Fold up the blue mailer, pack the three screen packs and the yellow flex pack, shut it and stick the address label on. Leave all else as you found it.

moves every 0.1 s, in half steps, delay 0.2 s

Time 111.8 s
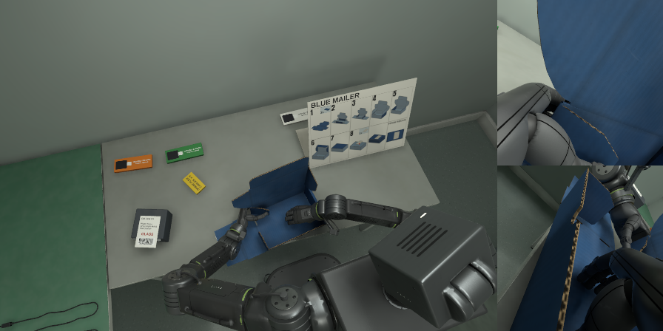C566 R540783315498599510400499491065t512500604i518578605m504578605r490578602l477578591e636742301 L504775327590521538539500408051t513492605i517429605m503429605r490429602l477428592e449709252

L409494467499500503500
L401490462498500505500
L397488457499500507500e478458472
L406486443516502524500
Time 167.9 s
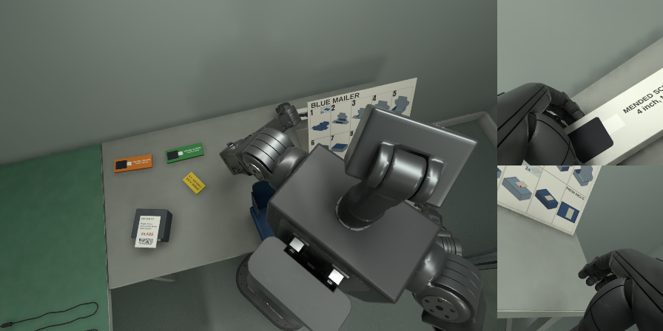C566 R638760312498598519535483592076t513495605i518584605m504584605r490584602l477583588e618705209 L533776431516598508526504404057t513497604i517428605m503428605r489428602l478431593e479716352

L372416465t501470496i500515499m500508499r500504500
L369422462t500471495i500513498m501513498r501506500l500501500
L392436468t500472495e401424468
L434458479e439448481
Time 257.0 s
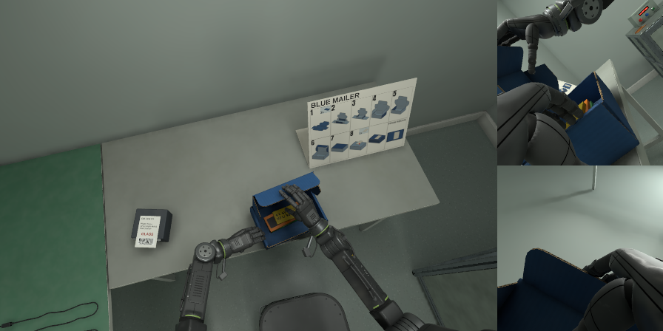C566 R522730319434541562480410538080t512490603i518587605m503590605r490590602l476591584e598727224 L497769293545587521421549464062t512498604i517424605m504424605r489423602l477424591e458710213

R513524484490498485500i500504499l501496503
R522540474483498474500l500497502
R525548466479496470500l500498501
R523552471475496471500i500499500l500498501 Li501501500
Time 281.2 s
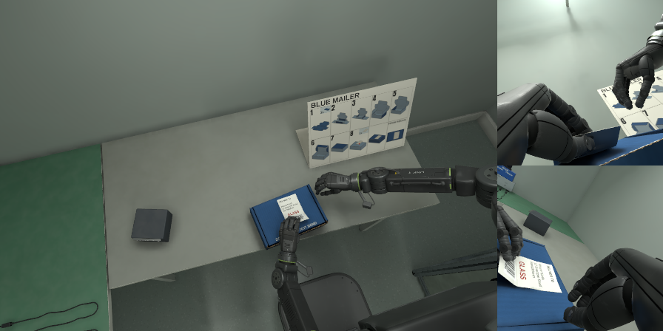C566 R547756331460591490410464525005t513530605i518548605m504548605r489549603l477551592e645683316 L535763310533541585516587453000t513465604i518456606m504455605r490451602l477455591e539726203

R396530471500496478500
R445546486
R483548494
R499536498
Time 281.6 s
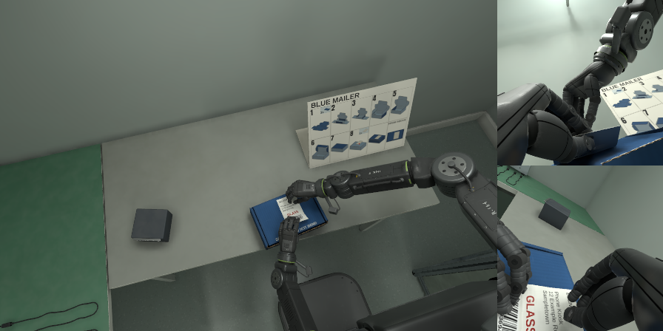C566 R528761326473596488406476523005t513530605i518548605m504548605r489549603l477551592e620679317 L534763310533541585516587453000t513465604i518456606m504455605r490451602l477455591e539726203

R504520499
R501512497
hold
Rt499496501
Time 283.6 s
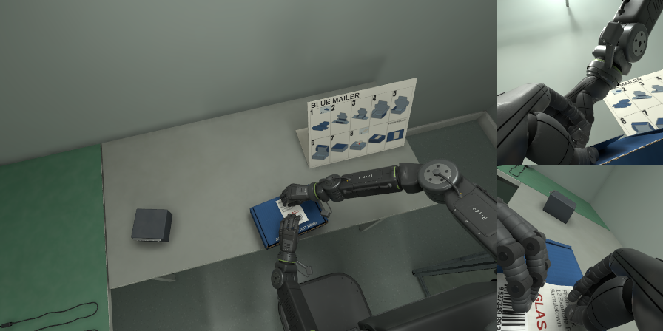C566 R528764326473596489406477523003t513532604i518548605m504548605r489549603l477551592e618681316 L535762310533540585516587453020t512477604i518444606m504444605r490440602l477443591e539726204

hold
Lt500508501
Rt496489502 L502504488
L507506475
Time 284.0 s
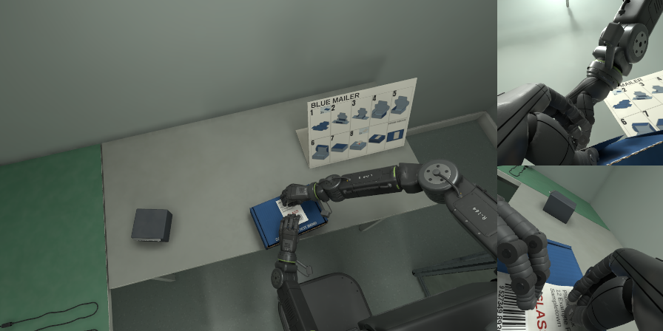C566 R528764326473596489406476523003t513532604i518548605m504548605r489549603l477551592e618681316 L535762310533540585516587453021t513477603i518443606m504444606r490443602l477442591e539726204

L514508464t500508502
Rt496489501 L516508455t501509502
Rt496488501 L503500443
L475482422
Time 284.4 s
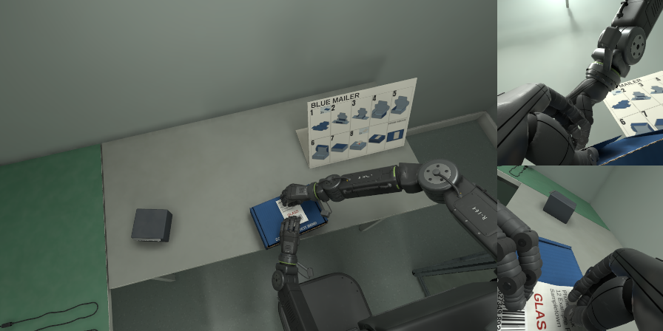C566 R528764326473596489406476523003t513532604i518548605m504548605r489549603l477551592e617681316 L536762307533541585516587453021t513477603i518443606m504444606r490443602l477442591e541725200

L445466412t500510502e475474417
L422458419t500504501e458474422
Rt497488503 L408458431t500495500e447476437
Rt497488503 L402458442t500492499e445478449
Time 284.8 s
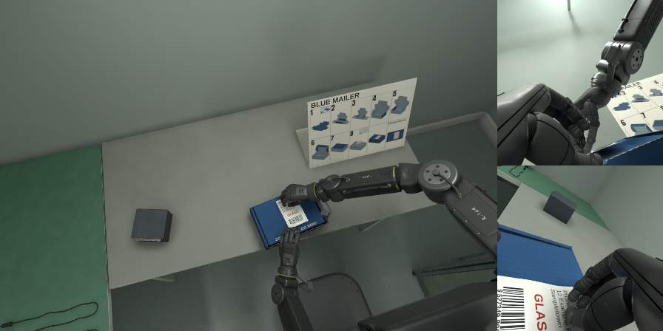C566 R528764326473596489406476523004t513531603i518548605m504548605r489549603l477551592e617681316 L532760295533541585516586452030t513486605i518443606m504444606r490443602l477442591e538722188

L418464455e455482462
L448478473e472488479
Le488494492
hold
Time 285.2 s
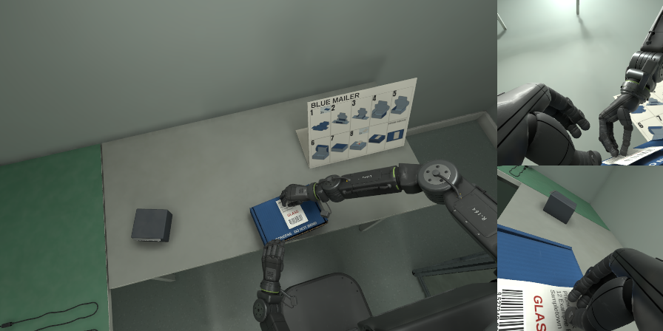C566 R527764326473596489406476523005t512531604i518548605m504548605r489549603l477551592e618681316 L517753286533541585516586452023t513479605i518443606m504444606r490443602l477442591e530718181

hold
hold
hold
hold
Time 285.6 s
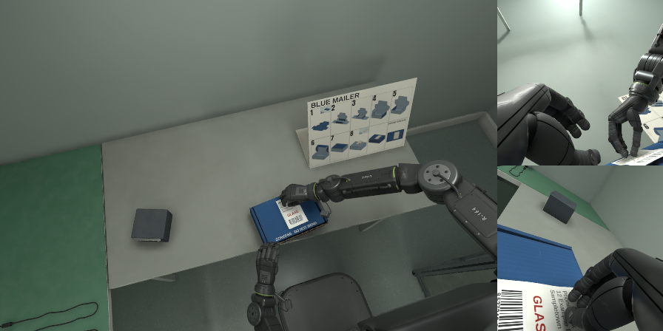C566 R528764326473596489406476523004t512531604i518548605m504548605r489549603l477551592e617681316 L515753285533541585516587453022t513478605i518443606m504444606r490443602l477442591e530718181

L503500501
hold
Rt498488503
hold
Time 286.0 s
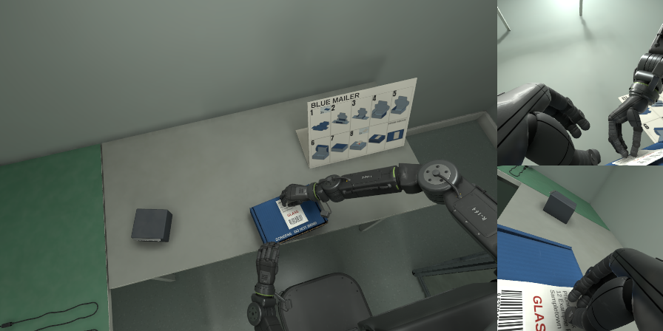C566 R528764326473596489406476523004t512531604i518548605m504548605r489549603l477551592e617681316 L515753285533541585516587453022t513478605i518443606m504444606r490443602l477442591e530718181

hold
Rt498488502
hold
R502510499
R499504496
R499500487
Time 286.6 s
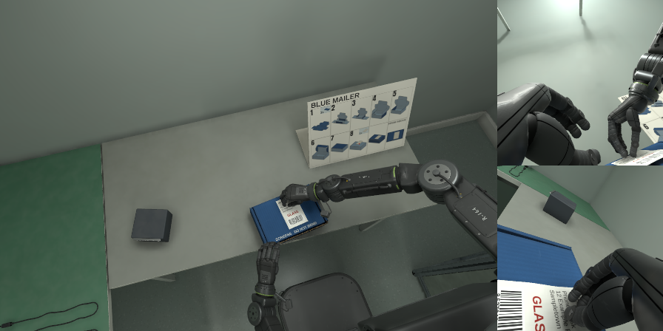C566 R528764326473596489406476523004t513531605i518548605m504548605r489549603l477551592e617681316 L516753285533541585516587453022t513478605i518443606m504444606r490443602l477442591e530718181

R507500474
R515502462
R522502452t501490501
R522506457t502492501
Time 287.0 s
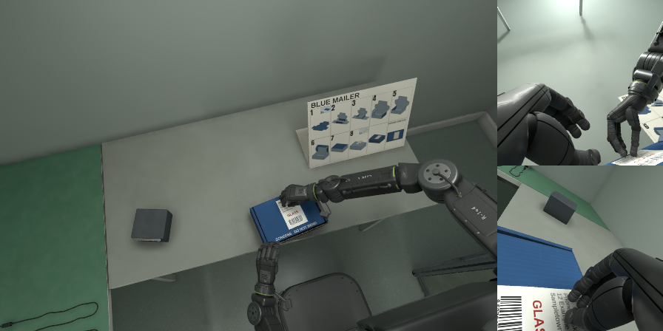C566 R527764324474596489405477523007t510529605i518548605m504548605r489549603l477551592e619681316 L515753285533541585516586452022t513478605i518443606m504444606r490443602l477442591e530718181

R515512468t503493501
R510514481t503495501
Rt504496501
R503510492t506495501
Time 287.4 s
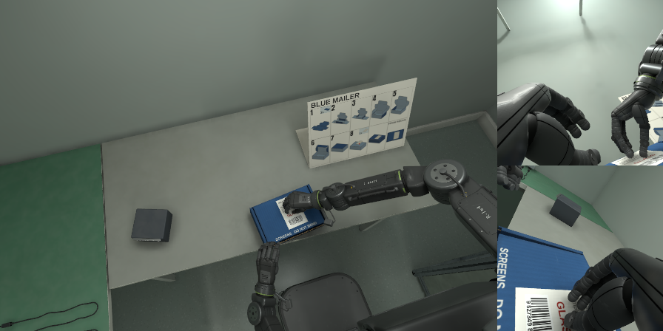C566 R530764319474596489406476523008t509527605i518548605m504548605r489549603l477551592e623683316 L516753285533541585516587453022t513478605i518443606m504444606r490443602l477442591e530718181

R501504491
R504500483t507494501
R509500473t506494501
R516500464
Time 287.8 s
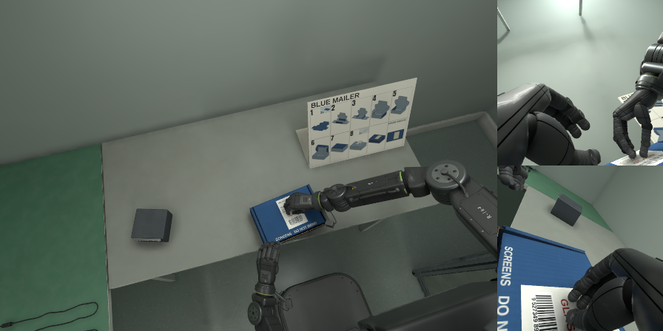C566 R530764318474596489405477523006t511529604i518548605m504548605r489549603l477551592e624684316 L516753285533541585516587452022t513478605i518443606m504444606r490443602l477442591e530718181

R520500458t502497501
R519504462t501499501
R513508473t500500501
R507512484t499500501
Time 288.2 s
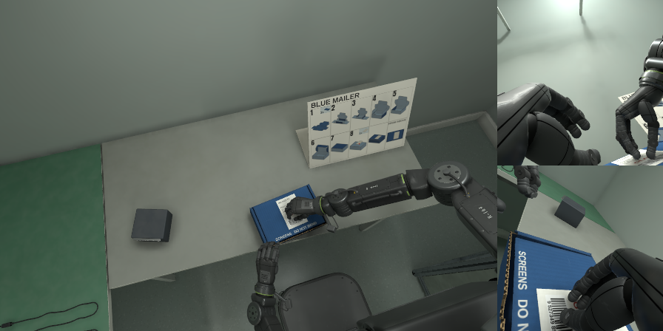C566 R533764312474596489406477523008t516527605i518548605m504548605r489549603l477551592e628686315 L515753285533541585516587453022t513478605i518443606m504444606r490443602l477442591e530718181

Rt499499501
R502494495
R501464497
R519442499
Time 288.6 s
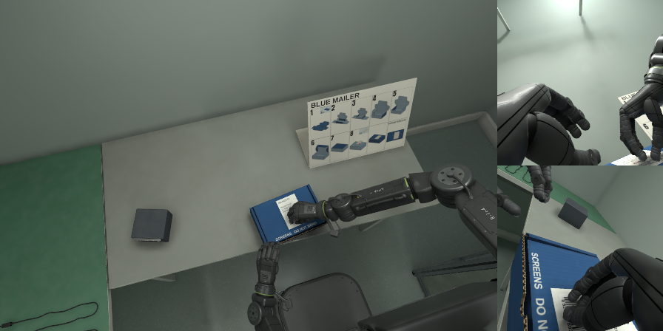C566 R534764310474596489406477523004t513531605i518548605m504548605r489549603l477551592e629687315 L516753285533541585516587453022t513478605i518443606m504444606r490443602l477442591e530718181

R556436501t499500499
R591442500t499502499
R609448504e604452512
R595458505e587454508
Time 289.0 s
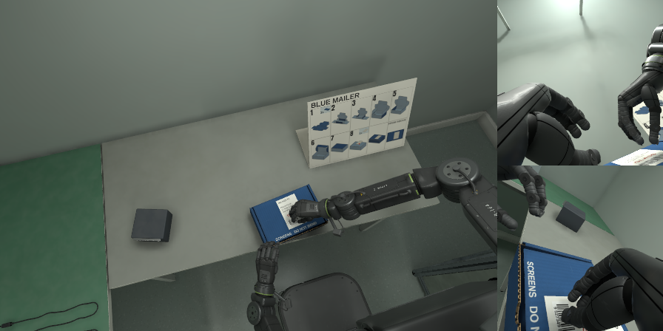C566 R538757310474596489406477523007t514529605i518548605m504548605r489549603l477551592e637681318 L515753285533541585516587453022t513478605i518443606m504444606r490443602l477442591e530718181

R562474503e553468504
hold
hold
hold
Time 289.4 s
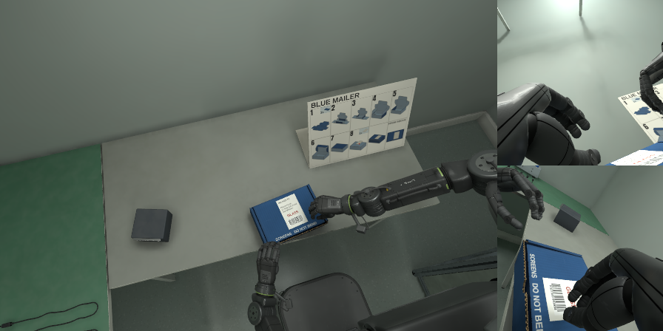C566 R552750311473596489406476523005t513530605i518548605m504548605r489549603l477551592e649675319 L516753285533541585516587453022t513478605i518443606m504444606r490443602l477442591e530718181

hold
hold
hold
R503500497
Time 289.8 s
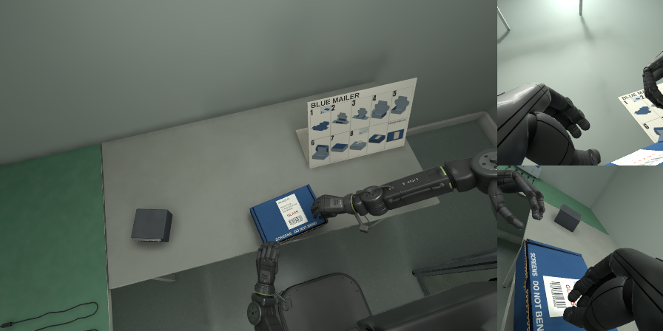C566 R552750311473596489406476523005t513530605i518548605m504548605r489549603l477551592e649675319 L515753285533541585516587452022t513478605i518443606m504444606r490443602l477442591e530718181

R504498499
hold
hold
hold
R467510520
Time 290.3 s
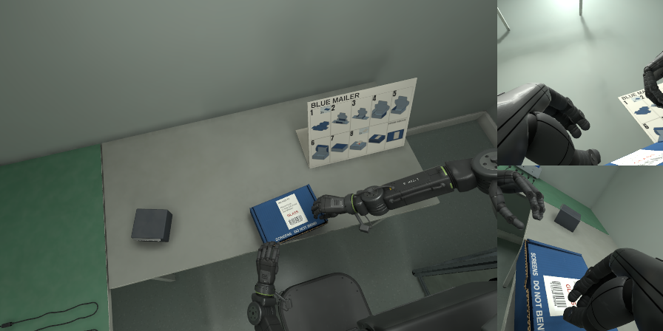C566 R552750311473596489406476523005t513530605i518548605m504548605r489549603l477551592e649675319 L515753285533541585516587452022t513478605i518443606m504444606r490443602l477442591e530718181

R432522545
R402530563
R391532572
R389534572
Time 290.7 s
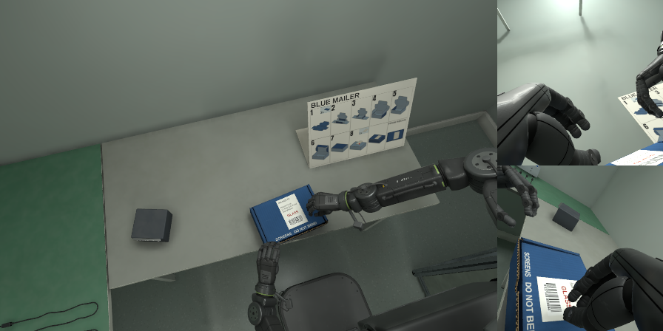C566 R544753317473596488405477523005t513530605i518548605m504548605r489549603l477551592e639675320 L516753285533541585516587452022t513478605i518443606m504444606r490443602l477442591e530718181

R396534569
R424536552
R456538535
R481536518
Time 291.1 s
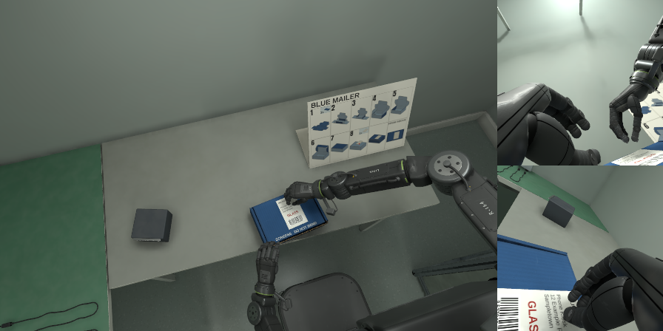C566 R527760328474596488405477522005t513530605i518548605m504548605r489549603l477551592e618677318 L515753285533541585516586452022t513478605i518443606m504444606r490443602l477442591e530718181

R497530508
hold
R502506499t499500500
R500486496
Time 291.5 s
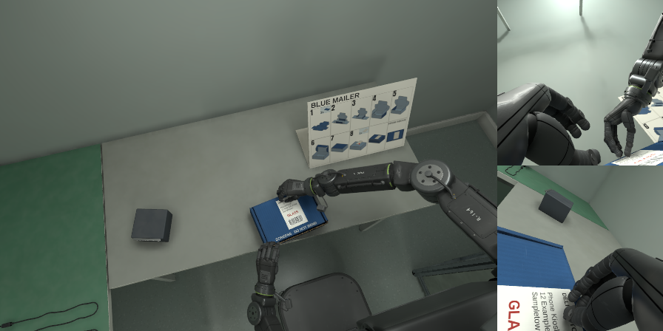C566 R525764331473596488406476523003t514532604i518548605m504548605r489549603l477551592e613680315 L516753285533541585516587453022t513478605i518443606m504444606r490443602l477442591e530718181

R507462495t498497501
R544446491
R590440488t500499500
R624442483
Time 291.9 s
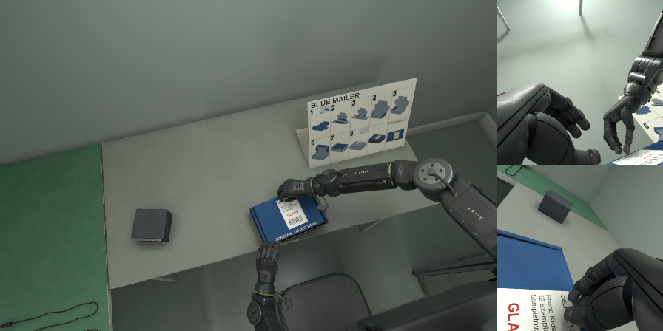C566 R528759330474596489406477523005t512530605i518548605m504548605r489549603l477551592e616677317 L515753285533541585516586452022t513478605i518443606m504444606r490443602l477442591e530718181

R633446481
R597462485
R554478489
hold
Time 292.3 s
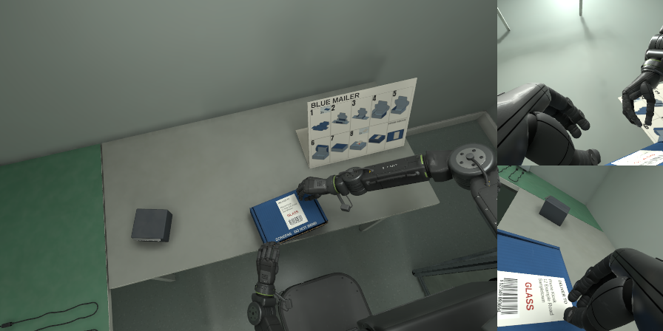C566 R547751328473596489406476523005t513530604i518548605m504548605r489549603l477551592e638671322 L516753285533541585516587453022t513478605i518443606m504444606r490443602l477442591e530718181

hold
R501500497
hold
R529490503t500495500i500506500m500506500r500506500l500505500 L494490490t500505500i500495500m500494500r499494500l500495500
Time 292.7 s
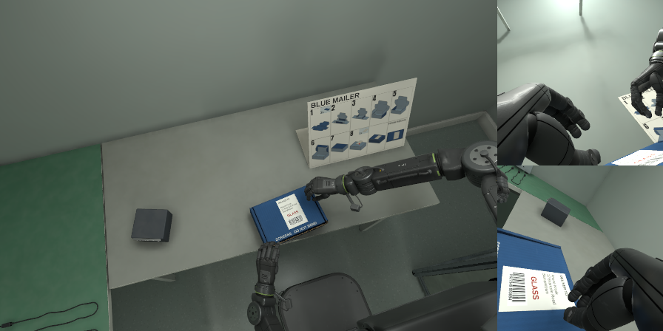C566 R548751327473596489406476523005t513530604i518548605m504548605r489549603l477551592e640669322 L515753285533541585516587452022t513478605i518443606m504444606r490443602l477442591e530718181

R578474512t500489500i500511500m500511500r501507499l500507500 L477474475t500510500i500489500m500489500r500490500l500490500
R624458519t500484500i500516500m500513500r501511500l500512500 L461458462t500515500i500485500m500486500r500488501l500484500
R653448523t500482500i500518500m500514500r500514500l499516500 L452450455t500515500i500485500m500485500r500485500l501488500
R637454519t500482500i500518500m500515500r500518501l499519499 L458456461
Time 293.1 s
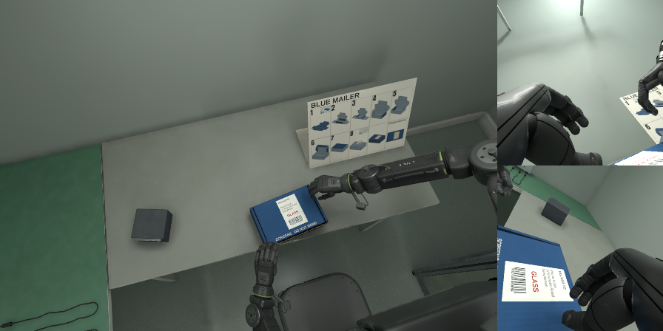C566 R557748329473596489406476523024t513521605i518558605m504557605r490556602l477558592e649665321 L512750282533541585516586452040t513487605i518434606m504434606r490435602l477432592e529717178

R588470510i500512500m500514500l500514499 L474472474
R540486503r500510499 Ll500498500
Rr500505499l501502499
Ll499498499
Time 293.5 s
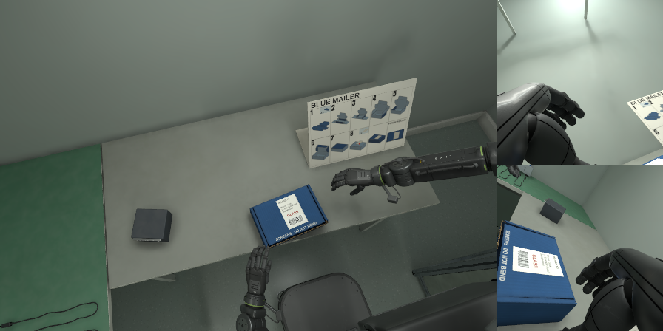C566 R575742331473596489406476523057t513504605i518575605m503574606r490573603l476577591e662658319 L507744277533541585516586452060t513497605i518424606m504424606r489424602l478425591e526714174

hold
L501498497
hold
L501498497
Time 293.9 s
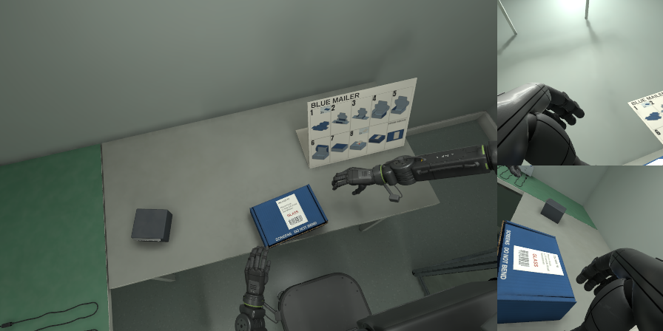C566 R575742332473596489406476523059t513503605i518575605m503575605r490576602l478574592e663657319 L507744277533541585516587452061t513497605i518424606m504424606r489424602l477425592e526714173

L500498496
hold
hold
hold
hold
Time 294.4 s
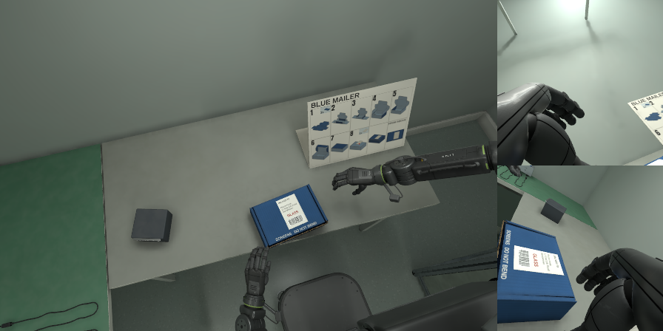C566 R575742332473596489406476523059t513503605i518575605m503575605r490576602l478574592e663657319 L507744277533541585516587452061t513497605i518424606m504424606r489424602l477425592e527713173

hold
hold
hold
hold
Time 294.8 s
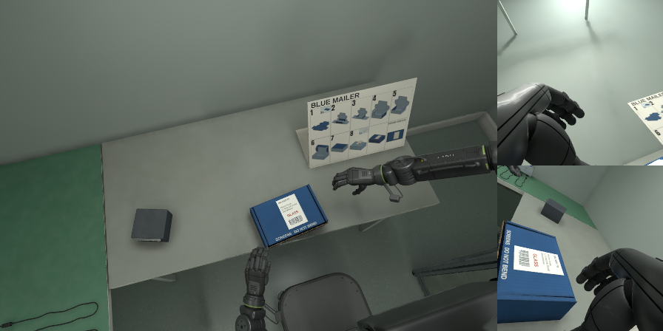C566 R575742332473596489406476523059t513503605i518575605m503575605r490576602l478574592e663657319 L507744277533541585516587452061t513497605i518424606m504424606r489424602l477425592e527713173

hold
hold
hold
hold
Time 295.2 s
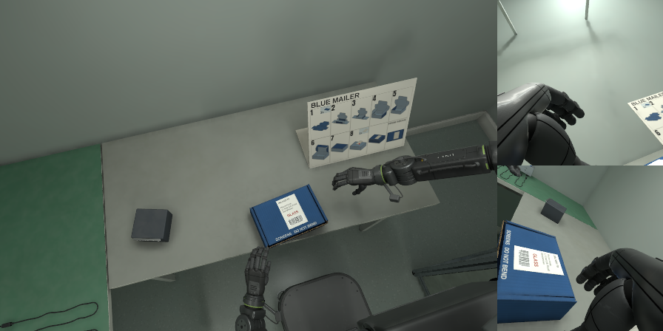C566 R575742332473596489406476523059t513503605i518575605m503575605r490576602l478574592e663657319 L507744277533541585516587452061t513497605i518424606m504424606r489424602l477425592e527713173

done
